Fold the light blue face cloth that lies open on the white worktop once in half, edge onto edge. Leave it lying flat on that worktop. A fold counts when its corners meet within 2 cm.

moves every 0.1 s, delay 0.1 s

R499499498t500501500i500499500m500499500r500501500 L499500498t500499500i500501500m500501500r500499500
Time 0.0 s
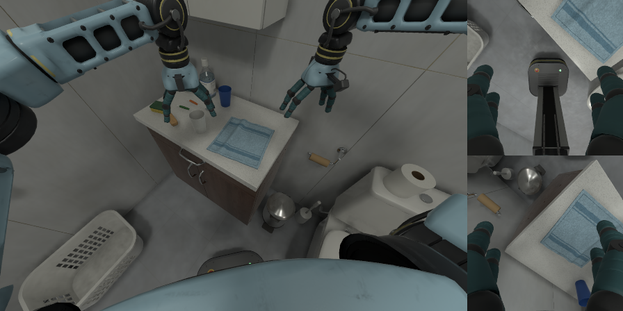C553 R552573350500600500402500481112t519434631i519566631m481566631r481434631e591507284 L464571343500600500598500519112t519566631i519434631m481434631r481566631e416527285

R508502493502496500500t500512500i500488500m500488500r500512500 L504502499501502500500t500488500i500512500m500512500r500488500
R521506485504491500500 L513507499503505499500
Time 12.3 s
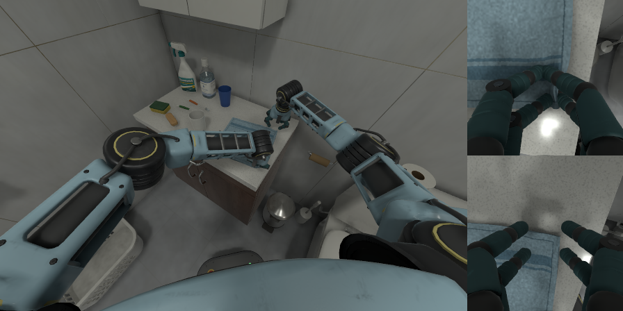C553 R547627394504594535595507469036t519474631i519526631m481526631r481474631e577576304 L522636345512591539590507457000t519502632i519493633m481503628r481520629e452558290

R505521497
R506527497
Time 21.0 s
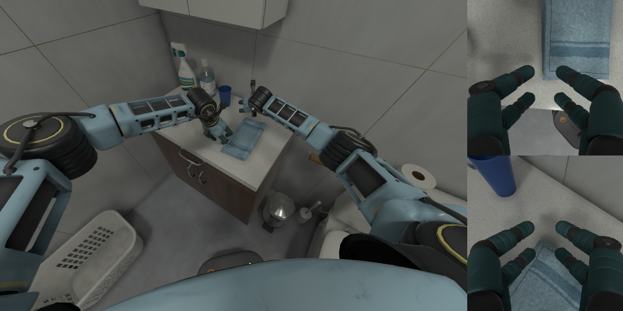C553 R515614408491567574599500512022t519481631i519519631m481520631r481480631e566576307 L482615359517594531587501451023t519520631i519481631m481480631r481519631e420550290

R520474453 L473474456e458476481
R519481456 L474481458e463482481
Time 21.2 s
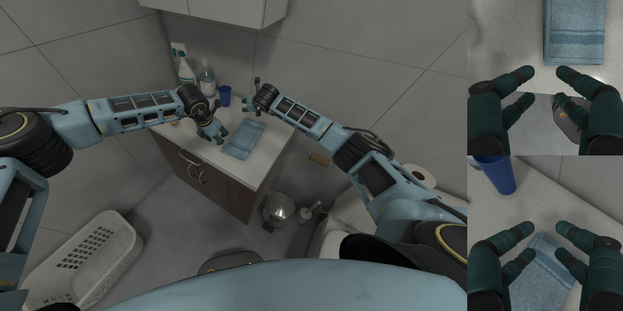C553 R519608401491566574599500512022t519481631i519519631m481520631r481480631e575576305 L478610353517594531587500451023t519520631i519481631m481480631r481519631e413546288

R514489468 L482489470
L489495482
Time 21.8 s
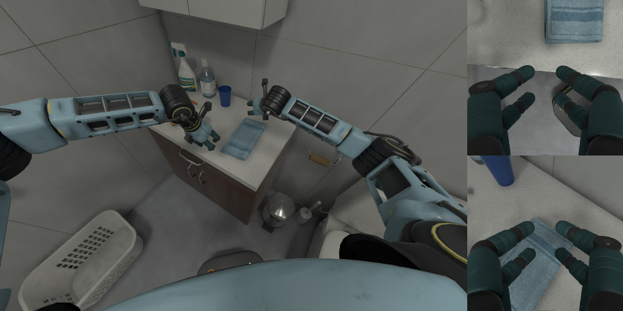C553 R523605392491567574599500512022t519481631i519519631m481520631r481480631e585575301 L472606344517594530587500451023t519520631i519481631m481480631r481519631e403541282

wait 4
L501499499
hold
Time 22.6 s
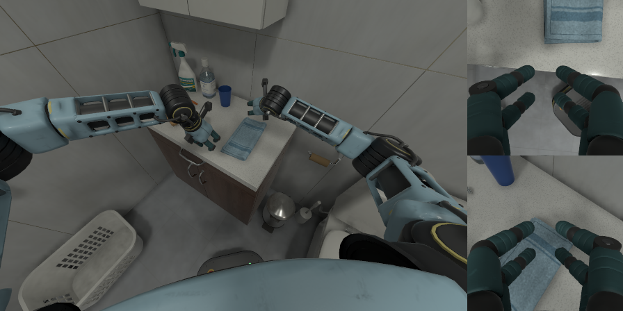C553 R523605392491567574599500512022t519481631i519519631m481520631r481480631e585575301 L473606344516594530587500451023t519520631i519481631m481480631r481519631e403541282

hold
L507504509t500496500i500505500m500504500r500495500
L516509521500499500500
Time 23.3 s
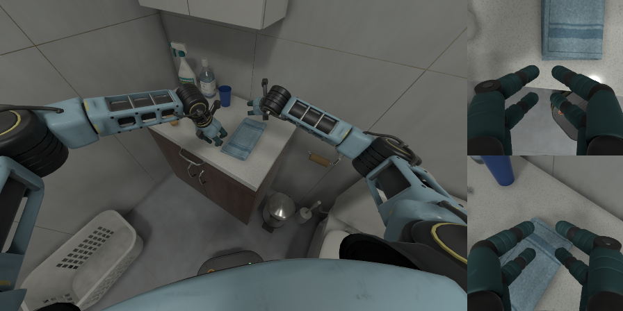C553 R523605392491567574599500512022t519481631i519519631m481520631r481480631e585575301 L480611354516594529588500452012t519514631i519486631m481485631r481514631e412544287

L522539531t500499500i500501500m500502500r500499500
L517540524t500497499i500506498m500505498r500495498
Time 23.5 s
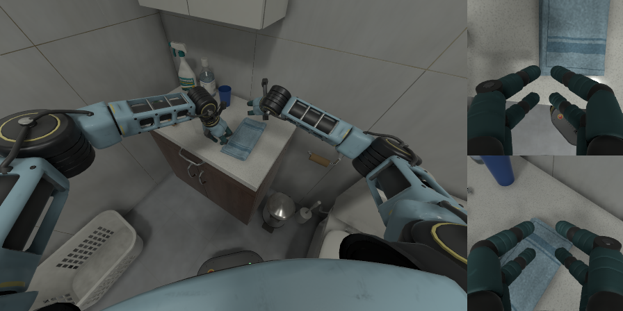C553 R523605391491567574599500512022t519481631i519519631m481520631r481480631e585575300 L484617360516594529588500453007t519513630i519489630m481487630r481511630e420548290

L512538517t500494498i500509496m500508496r500491496
L508535511t500492497i500513495m500512495r500487495
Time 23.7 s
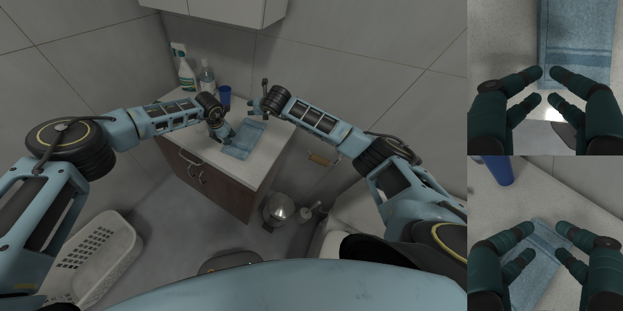C553 R523605391491567574599500512022t519481631i519519631m481520631r481480631e585575300 L487624364516594529588500453005t519512630i519491630m481489630r481510630e427553291

L504529506t500502501i500498501m500498501r500502501
L502524503i500492503m500495503r500507503
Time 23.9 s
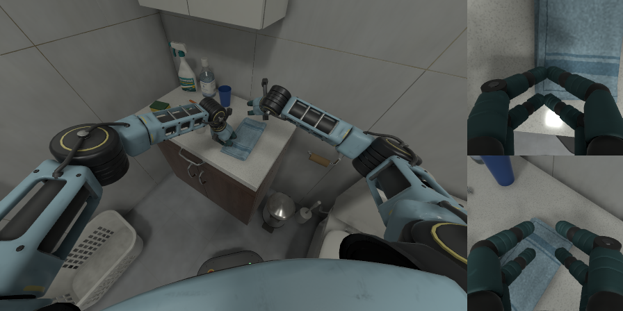C553 R523605391491567574599500512022t519481631i519519631m481520631r481480631e585575300 L489629366516594529588500453000t519508629i519496628m481493628r481505628e432557291

L499515500t500504502m500495503r500507503
L498508498
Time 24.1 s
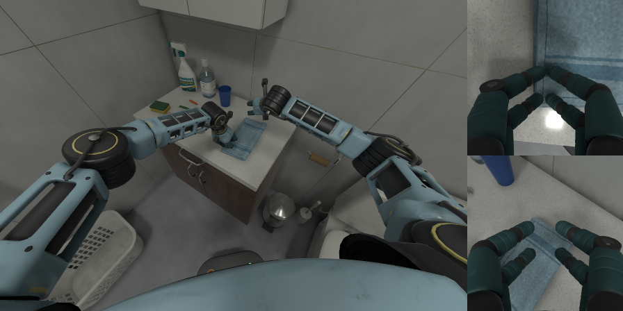C553 R523605391491567574599500512022t519481631i519519631m481520631r481480631e585575300 L489633366516594530588500453004t519511630i519491630m481489630r481509630e434560291

L497502495
L496500494
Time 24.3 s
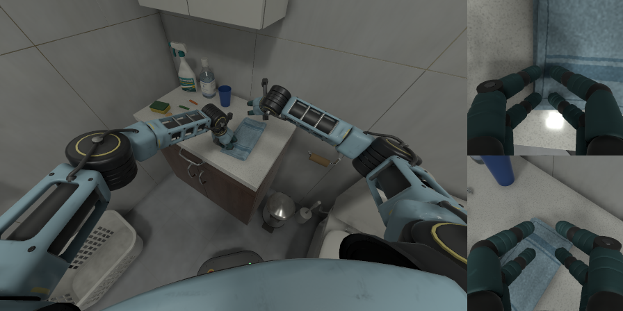C553 R523605391491567574599500512022t519481631i519519631m481520631r481480631e585575301 L489634366516594530588500453008t519513631i519488631m481488631r481511631e435561291

L495499493
L495499494r500502500
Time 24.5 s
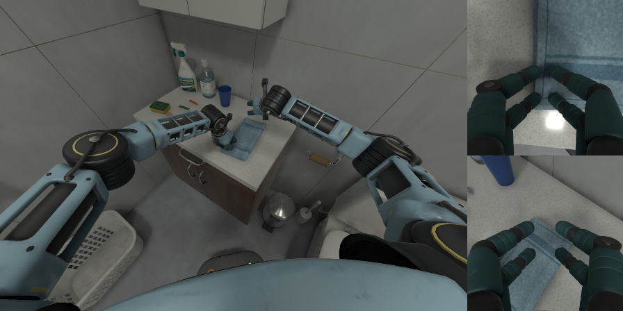C553 R523605391491567574599500512022t519481631i519519631m481520631r481480631e585575301 L488634366516594530588500453009t519513631i519488631m481488631r481512631e434560291

L496495495
L497489496
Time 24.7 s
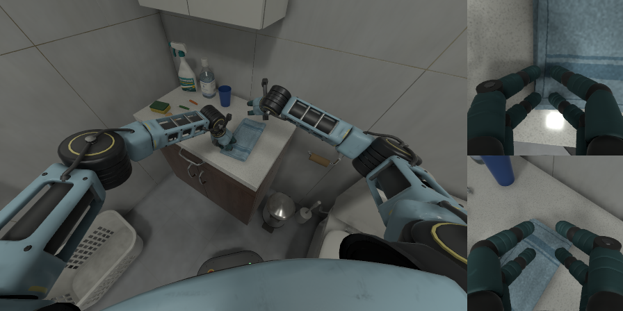C553 R523605391491567574599500512022t519481631i519519631m481520631r481480631e585575301 L488634365516594530588500453009t519513631i519488631m481488631r481512631e432560291

L498482496
L498476495
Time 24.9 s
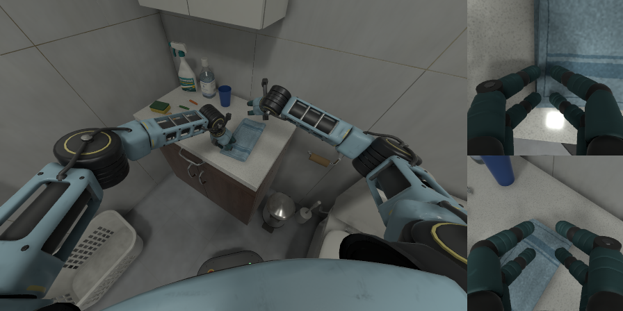C553 R523605391491567574599500512022t519481631i519519631m481520631r481480631e585575300 L487633365516594530589500453009t519513631i519488631m481488631r481513631e431559291

L496470492
L493466488r500499500
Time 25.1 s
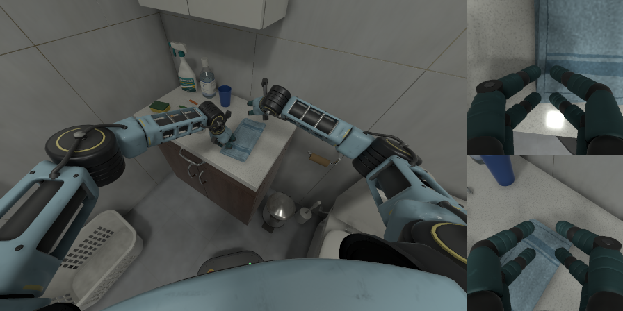C553 R523605391491567574599500512022t519481631i519519631m481520631r481480631e585575300 L487629364516594530588500453009t519513631i519488631m481488631r481513631e430557291

L489464480
L484463473
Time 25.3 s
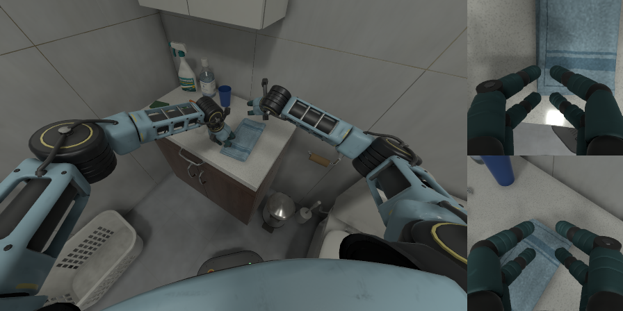C553 R523605391491567574599500512022t519481631i519519631m481520631r481480631e585575300 L486624362516594531588500453009t519513631i519488631m481488631r481513631e427554291

L479465464
L475468458
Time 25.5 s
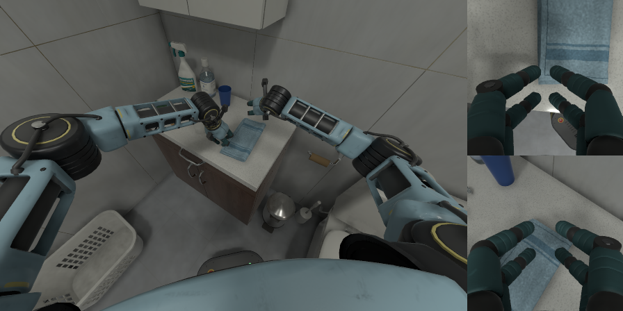C553 R523605391491567574599500512022t519481631i519519631m481520631r481480631e585575300 L484618358516594531588501453009t519513631i519488631m481488631r481513631e422550290

L474474456
L475481458
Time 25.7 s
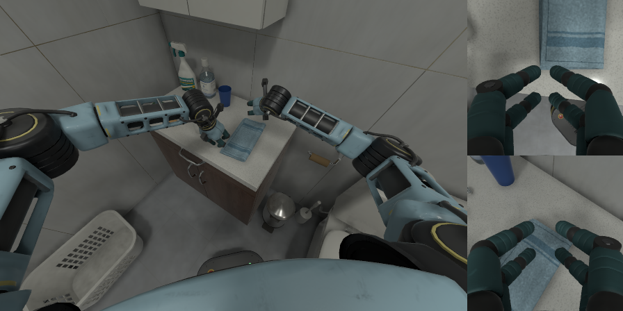C553 R523605391491567574599500512022t519481631i519519631m481520631r481480631e585575301 L480613352516594531588501453009t519513631i519488631m481488631r481512631e415546288

L482488469
hold
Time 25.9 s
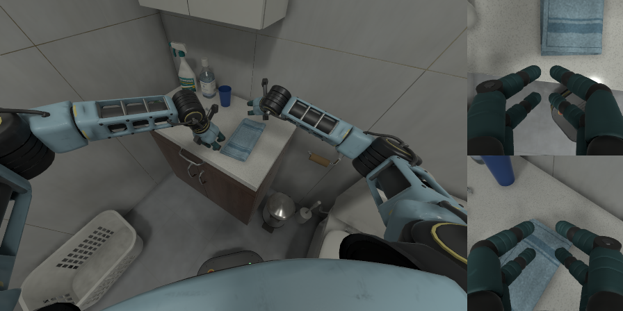C553 R523605392491567574599500512022t519481631i519519631m481520631r481480631e586575301 L477610346516594531588501453009t519513631i519488631m481488631r481512631e408543285

hold
hold
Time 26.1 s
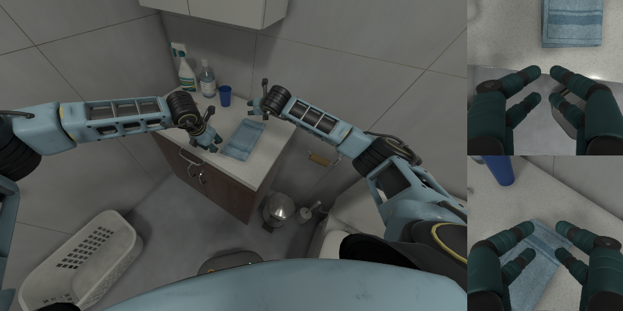C553 R523605392491567574599500512022t519481631i519519631m481520631r481480631e586575301 L475609343516594531588500453009t519513631i519488631m481488631r481512631e405542284

hold
hold
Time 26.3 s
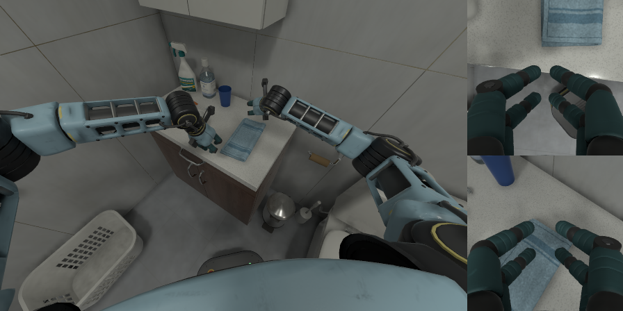C553 R523605392491567574599500512022t519481631i519519631m481520631r481480631e585575301 L475609343516594531588500453009t519513631i519488631m481488631r481512631e404542283

Lt500506500i500494500m500494500r500506500
Lt500508500i500492500m500492500r500508500
hold
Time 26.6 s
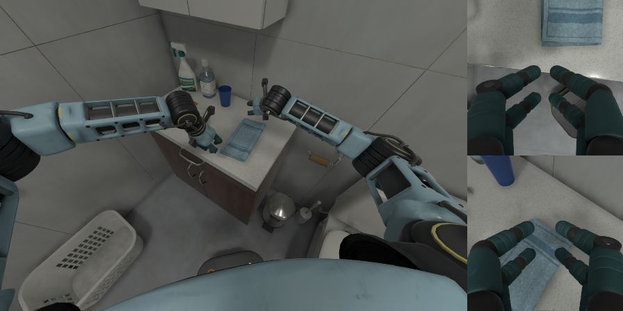C553 R523605392491567574599500512022t519481631i519519631m481520631r481480631e585575301 L475609343516594530588500453011t519514631i519487631m481487631r481513631e404542283

hold
Li500498500m500498500
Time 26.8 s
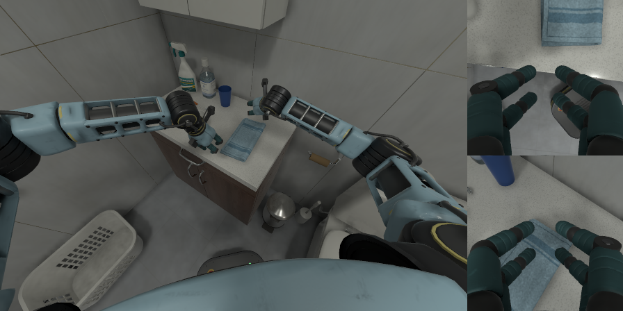C553 R523605392491567574599500512022t519481631i519519631m481520631r481480631e585575301 L475609343516594530588500453022t519519631i519481631m481481631r481519631e404542283

hold
hold
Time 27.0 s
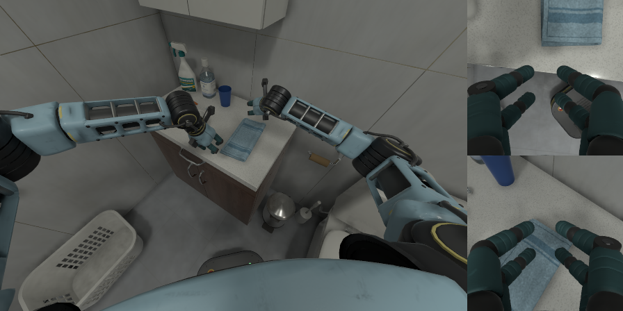C553 R523605392491567574599500512022t519481631i519519631m481520631r481480631e585575301 L475609343516594530588500453024t519521631i519480631m481480631r481520631e404542283

hold
hold
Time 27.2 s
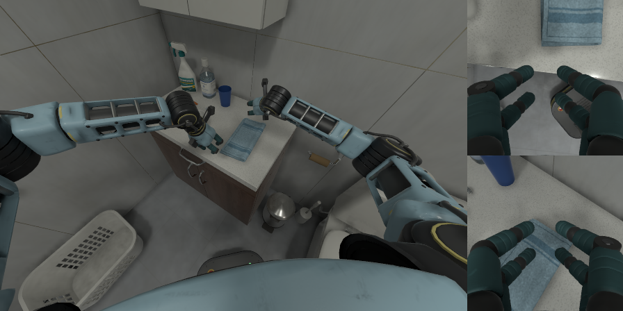C553 R523605392491567574599500512022t519481631i519519631m481520631r481480631e585575301 L475609343516594530588500453025t519521631i519480631m481479631r481520631e404542283

hold
hold
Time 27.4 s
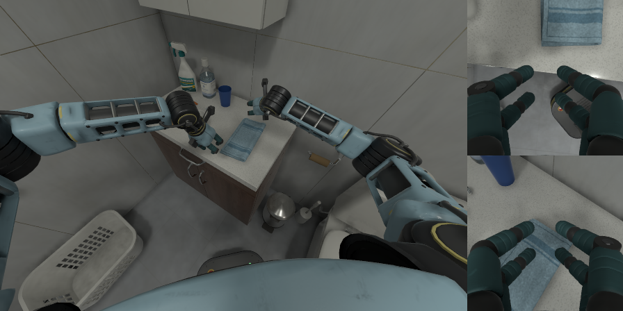C553 R523605392491567574599500512022t519481631i519519631m481520631r481480631e585575301 L475609343516594530588500453025t519521631i519480631m481479631r481520631e404542283

hold
hold
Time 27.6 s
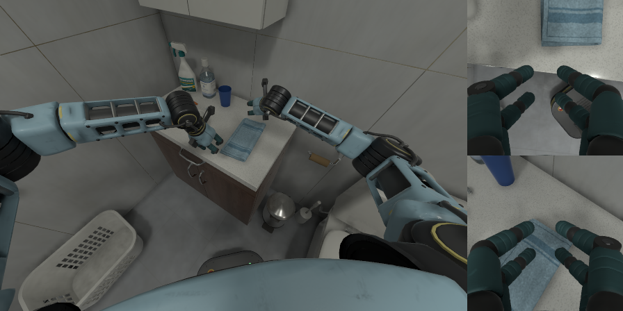C553 R523605392491567574599500512022t519481631i519519631m481520631r481480631e585575301 L475609343516594530588500453025t519521631i519480631m481479631r481520631e404542283

done
